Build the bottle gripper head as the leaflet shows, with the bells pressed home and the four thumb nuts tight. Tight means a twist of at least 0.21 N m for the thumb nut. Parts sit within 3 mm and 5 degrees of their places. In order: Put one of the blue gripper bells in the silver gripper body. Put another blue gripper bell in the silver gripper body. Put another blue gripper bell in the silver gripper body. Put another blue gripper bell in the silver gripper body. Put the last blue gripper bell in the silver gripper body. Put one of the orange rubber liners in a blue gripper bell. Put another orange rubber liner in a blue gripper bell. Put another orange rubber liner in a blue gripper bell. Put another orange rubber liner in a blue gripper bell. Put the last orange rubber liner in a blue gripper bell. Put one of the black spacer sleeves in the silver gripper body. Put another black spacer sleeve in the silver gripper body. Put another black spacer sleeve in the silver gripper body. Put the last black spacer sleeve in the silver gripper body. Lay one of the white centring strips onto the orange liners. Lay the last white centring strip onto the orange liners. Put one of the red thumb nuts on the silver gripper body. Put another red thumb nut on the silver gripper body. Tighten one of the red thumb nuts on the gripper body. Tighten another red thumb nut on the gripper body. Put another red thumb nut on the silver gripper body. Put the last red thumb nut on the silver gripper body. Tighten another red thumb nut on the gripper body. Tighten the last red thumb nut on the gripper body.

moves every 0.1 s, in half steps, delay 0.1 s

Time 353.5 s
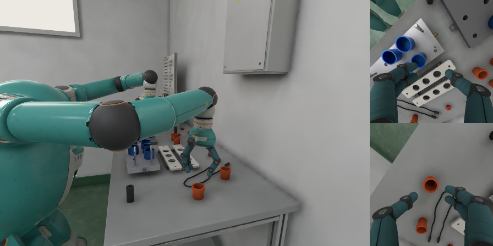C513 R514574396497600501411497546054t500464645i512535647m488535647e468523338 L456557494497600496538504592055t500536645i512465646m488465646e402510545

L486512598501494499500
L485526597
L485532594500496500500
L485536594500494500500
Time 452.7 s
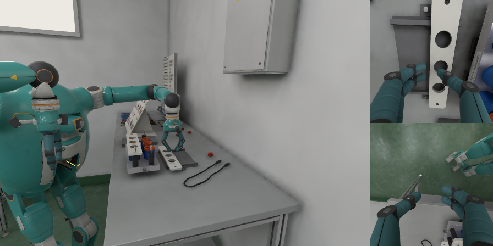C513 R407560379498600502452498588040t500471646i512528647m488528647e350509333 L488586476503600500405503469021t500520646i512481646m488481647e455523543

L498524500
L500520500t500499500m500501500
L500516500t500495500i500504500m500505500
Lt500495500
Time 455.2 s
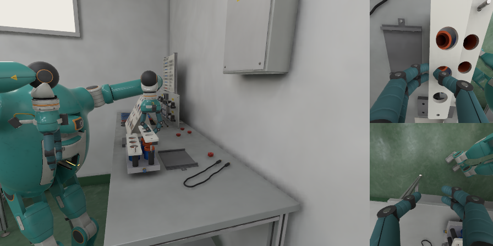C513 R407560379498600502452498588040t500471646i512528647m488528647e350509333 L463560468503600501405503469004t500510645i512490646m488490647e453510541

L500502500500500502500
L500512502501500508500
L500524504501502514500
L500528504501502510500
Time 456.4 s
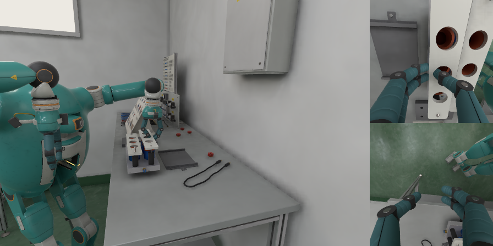C513 R407560379498600502452498588040t500471646i512528647m488528647e350509333 L463567468496600502405497470004t500510645i512490646m488490647e454514541

L498516500e500500500
L498516500t500485493i500510496m500511496
L500508500t500495498i500504499m500504499
Lt500501500i500499500m500499500
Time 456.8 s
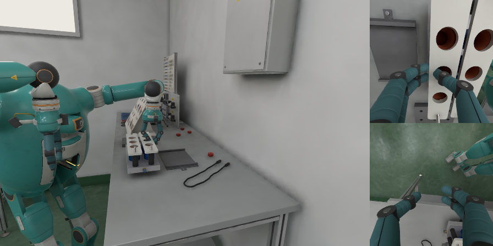C513 R407560379498600502452498588040t500471646i512528647m488528647e350509333 L463571468496600502405497470004t500511646i512490646m488490647e454514541

Lt500502500i500498500m500498500
Lt500503500i500497500m500497500
Lt500504500i500496500m500496500
Lt500505500i500495500m500495500
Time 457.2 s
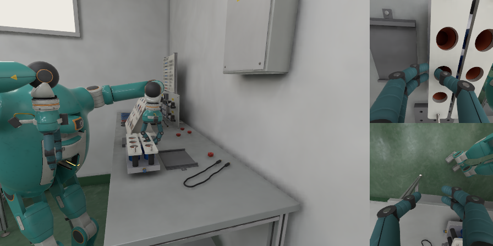C513 R407560379498600502452498588040t500471646i512528647m488528647e350509333 L463571468496600502405497470009t500513646i512487646m488488647e454515541

Li500497500
hold
L500498500
L502474504500496500500
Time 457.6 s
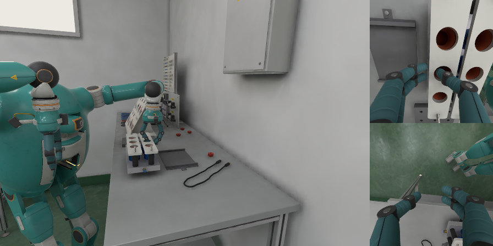C513 R407560379498600502452498588040t500471646i512528647m488528647e350509333 L463571468496600501405496470018t500518646i512483646m488483647e454515541

L505448512500488498500t500502499i500497500m500498499
L511450535500464498500t500511499i500489500m500489499
L517468560500438498500i500489500
L521486580500418498500t500508500m500492500
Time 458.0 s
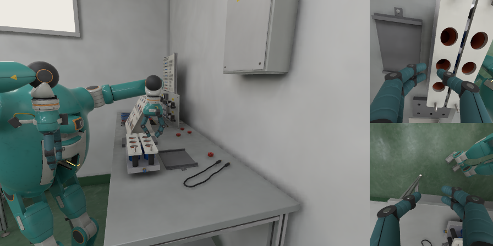C513 R407560379498600502452498588040t500471646i512528647m488528647e350509333 L464563472497600501410497457024t500521645i512480646m488480646e452511544

L524500589500408498500
L526512593500404498500e453488574
L526518591500404498500e452488566
L526520593502402500500e452494560
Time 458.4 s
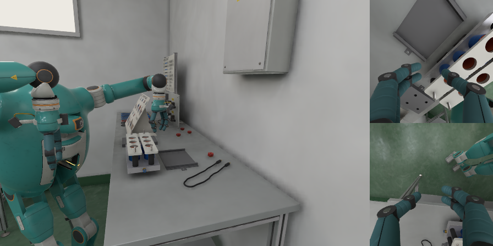C513 R407560379498600502452498588040t500471646i512528647m488528647e350509333 L470563493498600499465498407040t500529645i512472647m488473646e440508564

L526522593502402500500e453496554
L526520591502404498500e453494548
L526518591502406498500
L526520591502406500500
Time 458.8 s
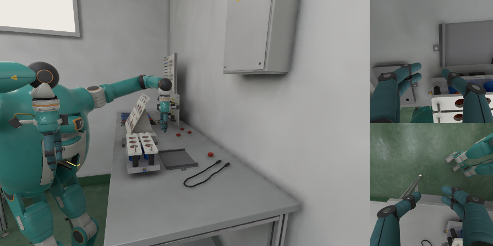C513 R407560379498600502452498588040t500471646i512528647m488528647e350509333 L474567511499600499529499404040t500529645i512472647m488473646e432507572

L526522591502404500500
L526520591502404500500
L524520591502404500500
L524520591502404500500
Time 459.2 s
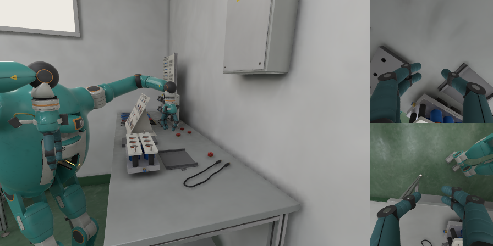C513 R407560379498600502452498588040t500471646i512528647m488528647e350509333 L480572531499600499586501449040t500529645i512472647m488473646e424506579

L526520591502404500500
L526520591502404500500
L524520591502406500500
L526520593502404502500
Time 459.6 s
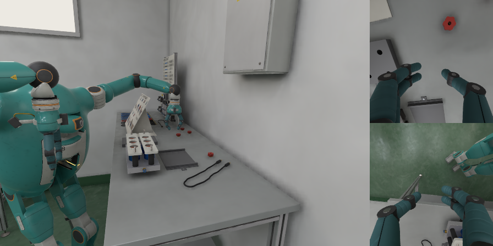C513 R407560379498600502452498588040t500471646i512528647m488528647e350509333 L486577554498600499596502529040t500529645i512472647m488473646e419506582

L524520589500406502500
L521518580500416500500
L518516568502430500500
L510510539502458500500
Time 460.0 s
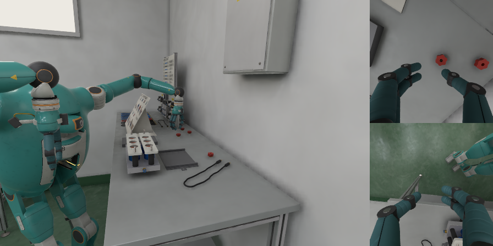C513 R407560379498600502452498588040t500471646i512528647m488528647e350509333 L490580571497600497562504579040t500529645i512472647m488473646e419507582

hold
hold
L500498500
L502500500500500500500
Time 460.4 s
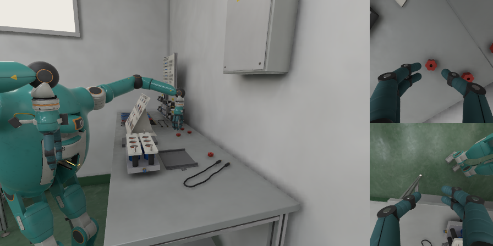C513 R407560379498600502452498588040t500471646i512528647m488528647e350509333 L491582576498600497546504589040t500529645i512472647m488473646e420507582

L502514498
L502528496
L502534496
L502532496
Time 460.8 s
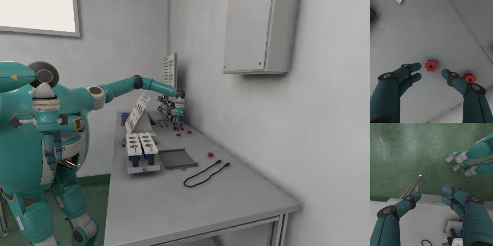C513 R407560379498600502452498588040t500471646i512528647m488528647e350509333 L492585575497600497546504589040t500529645i512472647m488473646e421508582

L500528498
L500522500
L500520500
L500518500t500497500i500503500m500503500
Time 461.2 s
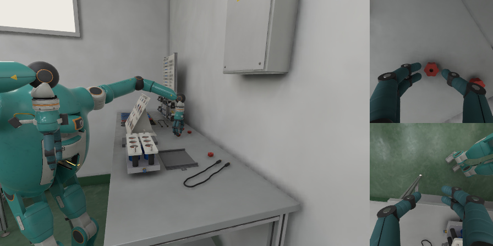C513 R407560379498600502452498588040t500471646i512528647m488528647e350509333 L492591575497600497546504589040t500529645i512472647m488473646e423510581

L500512500t500489500i500512500m500511500
L500504500500502500500t500488500m500511500
Lt500496499i500503499m500503499
Lt500492497i500507498m500506498
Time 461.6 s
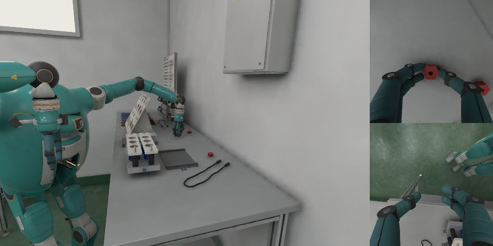C513 R407560379498600502452498588040t500471646i512528647m488528647e350509333 L492593575497600497546504589025t500522646i512479647m488480647e423511581

L500500500500498500500t500485493i500512495m500510496
Lt500484494i500513496m500511497
Lt500484494i500514495m500511496
hold
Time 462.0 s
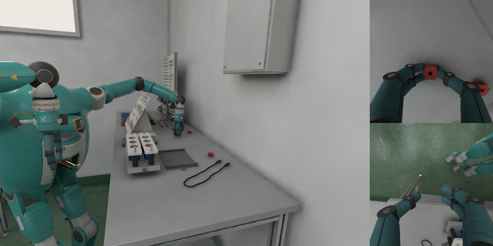C513 R407560379498600502452498588040t500471646i512528647m488528647e350509333 L492593575497600497546504589022t500520644i512480646m488481646e423511581

R502502496 L500498500
R514508475500506500500 L497476492500502498500m500511497
R529516450500512500500 L492450479500506498500
R541522429500514500500 L480442454500510500500
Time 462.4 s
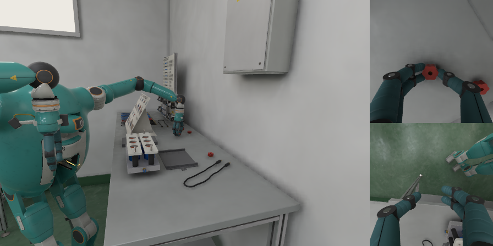C513 R410561376498600502455498589040t500471646i512528647m488528647e349510333 L492590574498600497547503588022t500519644i512480646m488482646e421508582

R550526418500516500500 L471446427500514502500
R554528415500518500500 L464450414500518500500
R554528413500520498500 L462454410498520500500
R552528412498520498500e522512504 L462462410498520502500
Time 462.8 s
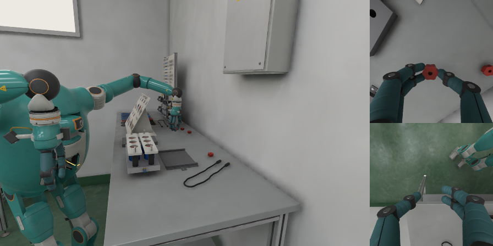C513 R421567358498600503467497594040t500471646i512528647m488528647e352515332 L485578558498600498557503582022t500519644i512480646m488482646e417504583

R552528414498518500500 L462466408500520502500
R554526415498518500500 L460468406500522500500
R552528412498518498500 L460470406498522500500
R552528412498518498500 L460470406498520502500
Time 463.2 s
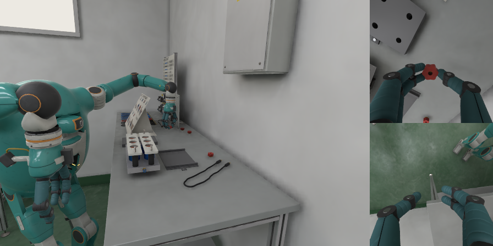C513 R431573341498600503479497598040t500471646i512528647m488528647e358517334 L478571540498600498568502573022t500519644i512480646m488482646e418504583

R552526414498518498500 L460470406498520502500
R547524428498516498500 L460470408498520502500
R538518441498514500500 L460470406500522502500e545506468
R523510468 L460470406500522502500
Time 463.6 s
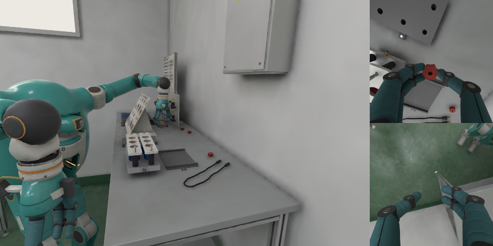C513 R443579322499600503493497600040t500471646i512528647m488528647e374523342 L468564517497600498580503560022t500519644i512480646m488482646e427506577

R509502491 L460468406498520500500
R502500498498500498500 L458474406498520500500
L457480404500522500500
L459490404500522502500
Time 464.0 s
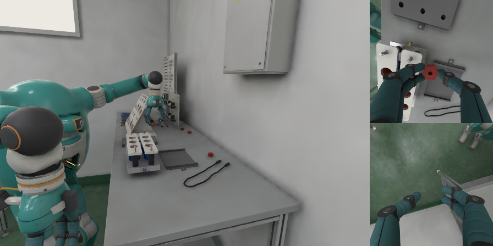C513 R445580319499600503495497600040t500471646i512528647m488528647e375523343 L460558498497600498588503548022t500519644i512480646m488482646e436507569

L459496402498522502500e554502417
L457498402498522502500
L457498402498522500500
L457498402500522500500
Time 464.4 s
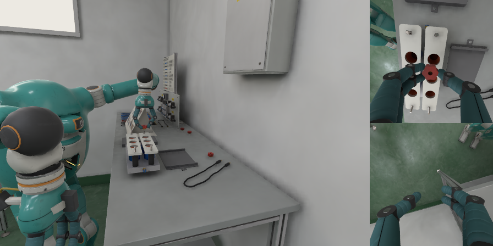C513 R445580319500600502495498600040t500471646i512528647m488528647e375523343 L451556477496600499595504532022t500519644i512480646m488482646e449508551

L457498402500522500500
L457498402498522500500
L458498406498520500500
L463498418498518500500
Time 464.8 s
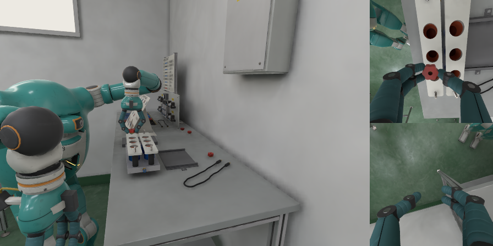C513 R445580319500600502495498600040t500471646i512528647m488528647e375523343 L442556455497600500599503516022t500519644i512480646m488482646e457509527

L472500435498516500500
L485500464
L495500489500502500500
hold
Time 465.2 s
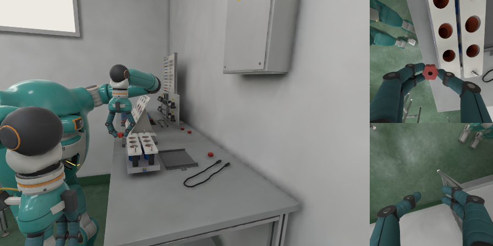C513 R445580319500600502495498600040t500471646i512528647m488528647e375523343 L436556440497600500600503505022t500519644i512480646m488482646e457509511

hold
hold
B500500504
L500500500 B501500512
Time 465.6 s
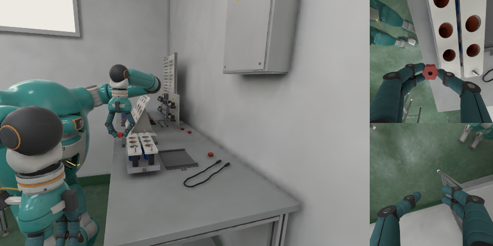C513 R446580319500600502495498600040t500471646i512528647m488528647e375523343 L436556441497600500600503505022t500519644i512480646m488482646e457509512

B502501522
Lt500486495m500511496 B504501531
B504502539
R500500500 B505502547
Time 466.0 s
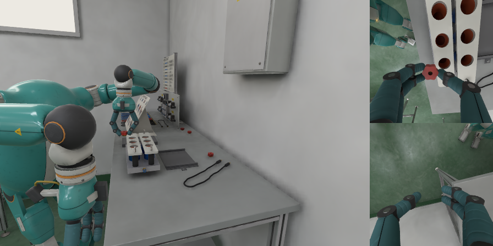C513 R457580327499600502487498599040t500471646i512528647m488528647e384523345 L439556448497600500599503513022t500520645i512480646m488482646e455509518

B506502555
B506502560
B506502566
B507503571
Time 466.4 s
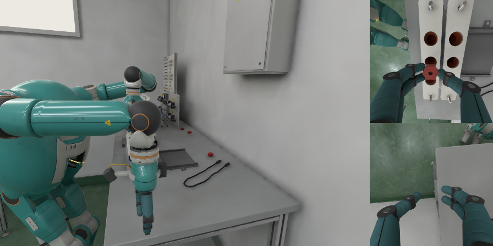C513 R483580349499600502470498595040t500471646i512528647m488528647e406523353 L444556465497600499595503530022t500520645i512480646m488482646e448509536

B508503575
B508503578
B508503579
B508503580
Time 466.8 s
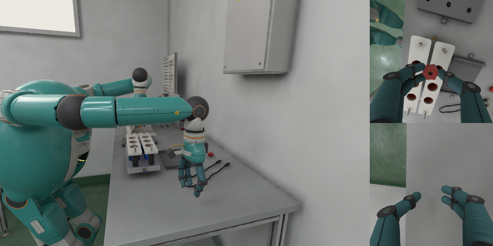C513 R510580385498600502449498586040t500471646i512528647m488528647e434523371 L445556488497600498586503551022t500520645i512480646m488482646e433509559

B508503580
B508503578
B508503575
B507503571
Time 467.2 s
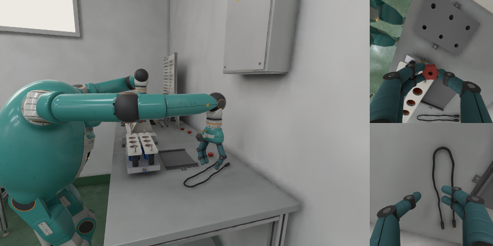C513 R530580434498600501428498569040t500471646i512528647m488528647e463523403 L440556516498600497569503572022t500520645i512480646m488482646e407509582

B506503565
B506503560
B506502553
B505501546
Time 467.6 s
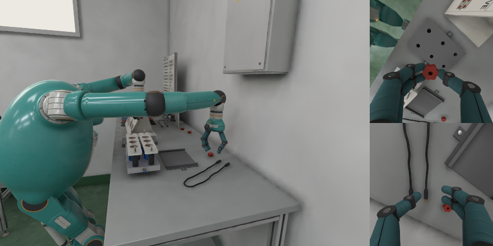C513 R536580466498600501417498556040t500471646i512528647m488528647e474523422 L433556532498600497556503583022t500520645i512480646m488482646e391509591

B504501539
B503501530
B502501521
B501501512
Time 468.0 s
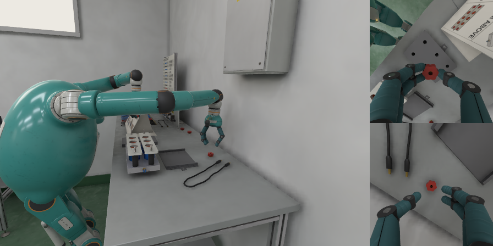C513 R537580488498600501411498546040t500471646i512528647m488528647e480523438 L427556541498600497546504588022t500520645i512480646m488482646e378509596

hold
hold
hold
hold
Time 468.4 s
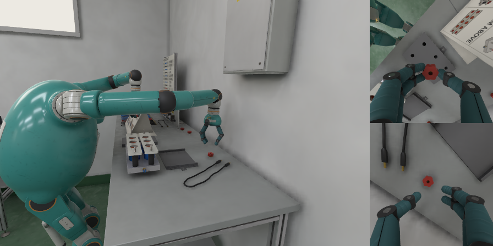C513 R536580490498600501411498545040t500471646i512528647m488528647e481523441 L426556542498600497545503589022t500520645i512480646m488482646e375509596

hold
R501520493
R502540486
R501548482499500503500
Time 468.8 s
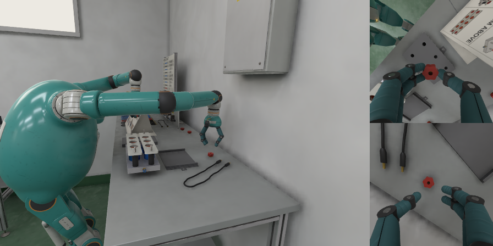C513 R536583489498600501411498545040t500471646i512528647m488528647e481524440 L426556543498600497545503589022t500520645i512480646m488482646e375509596

R501544484
R500536491
R500524496
R500520500
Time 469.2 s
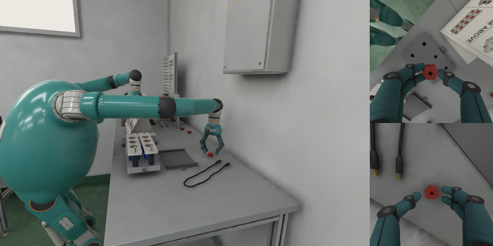C513 R537591486497600500411497545040t500471646i512528647m488528647e482529438 L427556542498600497545503589022t500520645i512480646m488482646e375509596

R501518502t500505500i500495500m500496500
R500512500t500512500i500488500m500488500
R500504500500502500500t500505499i500496499m500496499
Rt500503500i500497500m500498500
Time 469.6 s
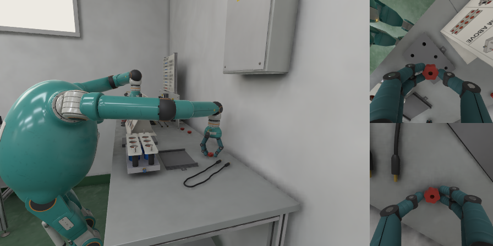C513 R537594486497600500411497546026t500478646i512521647m488521647e482531438 L427556542498600497545503589022t500520645i512480646m488482646e375509596

R500500500500500500500t500502500i500498500m500499500
R500500500500498500500t500509498i500493499m500493499
Rt500515494i500488496m500488496
Rt500518493i500486495m500486495
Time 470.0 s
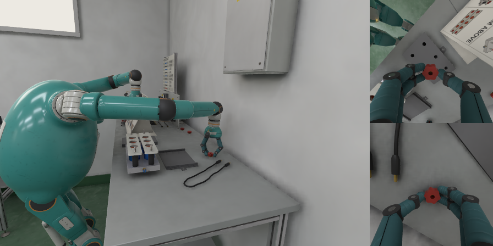C513 R537594486497600500411497545023t500480645i512520647m488520647e482531438 L427556542498600497545503589022t500520645i512480646m488482646e375509596

Rt500516493
R497494499t500516494 L502500495
R490472493 L513500470
R480448485i500486495 L526498442
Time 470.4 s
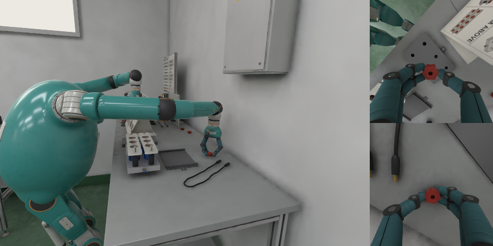C513 R536592486497600500411497545021t500481645i512519646m488519646e482530436 L428556540498600497545504589022t500520645i512480646m488482646e378509595

R459440468e496460429 L536496420
R437442454e489458404 L541498407
R427446445e482462398 L544498403
R422452441e476466403 L544500403
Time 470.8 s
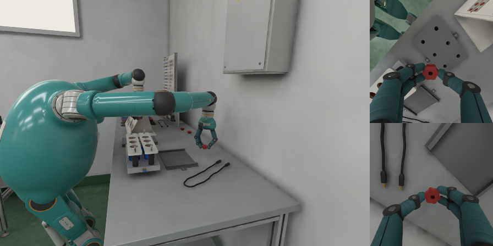C513 R526581478497600501411498545021t500481645i512519646m488519646e481523423 L436555523498600497545504589022t500520645i512480646m488482646e389508585

R421456442e467464408 L542498404
R418460441 L541500407
R418466441 L535512423
R418468441 L525524445
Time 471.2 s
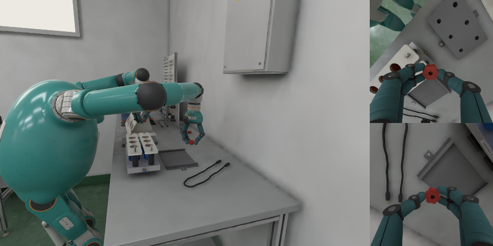C513 R508571465498600501411498545021t500481645i512519646m488519646e474515402 L445555503498600497545504589022t500520645i512480646m488482646e402506566

R416464441 L513516470
R418464441 L503504492
R418466441 L500500500500502500500
R418466441
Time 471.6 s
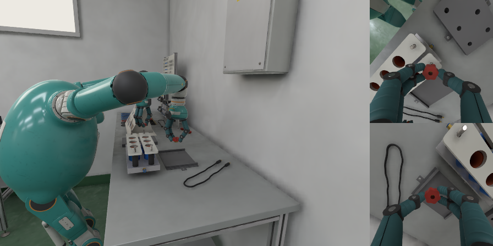C513 R488563450498600501411498545021t500481645i512519646m488519646e459506382 L448558497498600497546504589022t500520645i512480646m488482646e406508559

R418468441
R421474442
R435492453e428482458
R452510467
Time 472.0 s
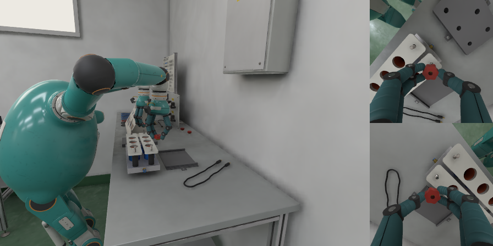C513 R471558438497600501411497545021t500481645i512519646m488519646e441499370 L448558497498600497546504589022t500520645i512480646m488482646e406508559

R476512482
R495504494
hold
R500500500
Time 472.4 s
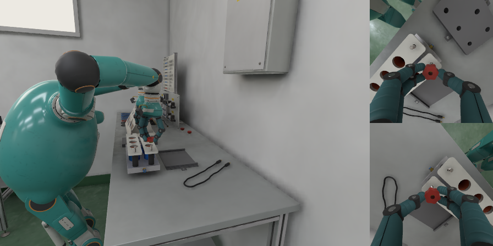C513 R468560435497600501411497545021t500481645i512519646m488519646e438499368 L448558497498600497546504589022t500520645i512480646m488482646e406508559

hold
R500508500 L502508499
R502518499 L504516498
R502522499 L502522499
R501520502 L500522500
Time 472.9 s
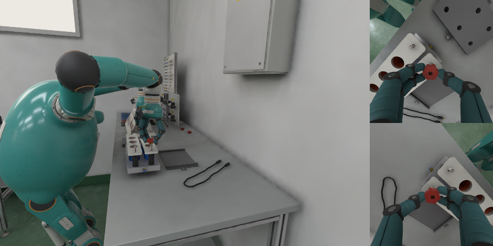C513 R468562435496600501411497545021t500481645i512519646m488519646e438499368 L448561497498600497546504589022t500520645i512480646m488482646e406509559

R500512500 L500514500
R500504500
Lt500488496i500512496m500509497
hold
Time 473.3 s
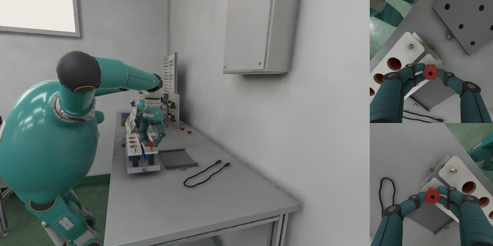C513 R468564435496600501411497545021t500481645i512519646m488519646e438499368 L448563497498600497546504589022t500520645i512480646m488482646e407510559

R500502500
R500506500499500498500 L500506500501500497500t500487495
R500512500498500496500 L500512500503500497500
R498516501500500496500 L500516500504500498500
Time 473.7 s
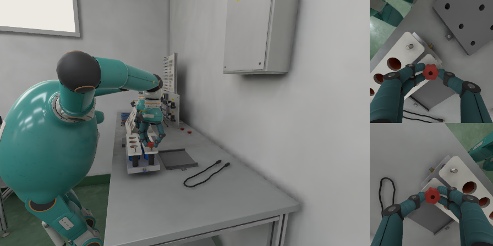C513 R469565435497600500411497545021t500481645i512519646m488519646e438499368 L448564497498600497546503589022t500520645i512480646m488482646e407510559

R500514500500508496500 L499514498504506498500
R499508498499544498500 L499508498503542497500
R499504498499584498500 L500504500502582499500t500489497i500510497m500508498
R499502498500602500500t500517493m500486496 L500500500501598502500t500488496i500510497m500508497
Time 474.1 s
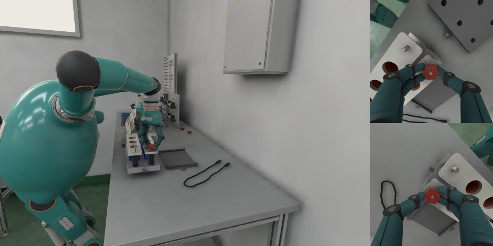C513 R468568435500600500418500557021t500481645i512519646m488519646e438498368 L448566497500600500557500582022t500520645i512481646m488482646e407511559

R499502498500600500500 L500500500501596502500
R499502498500574500500 L500500500500572500500t500486495i500511497m500510497
R500502500500548500500e502504499 L500500500500548500500t500484494i500513496m500511496
R500502500498538501500 L500500500500536500500t500486495i500511497m500509497
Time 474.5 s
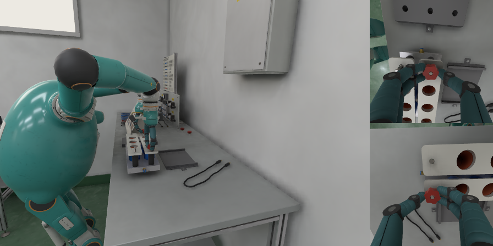C513 R468568435500600500476500597021t500481645i512519646m488519646e437498368 L448566497500600500597500525022t500520645i512481646m488482646e407514559

R500502500498536501500 L500500500502532499500t500488496i500510497m500508498
R500502500500536500500 L500500500500534500500
R500502500500540500500 L500500500500538500500
R498502501500564500500 L500500500500562500500m500508497
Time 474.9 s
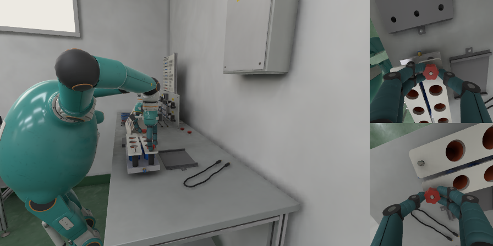C513 R468568435500600500503500600021t500481645i512519646m488519646e437497368 L448566496500600500600500499022t500521645i512481646m488482646e407514559

R498502501500590500500 L500500500500588500500
R498502501500602500500 L499500498500598500500
R498502501501604502500 L499500498500600500500
R498502501501604502500e503504501 L499500498500600500500
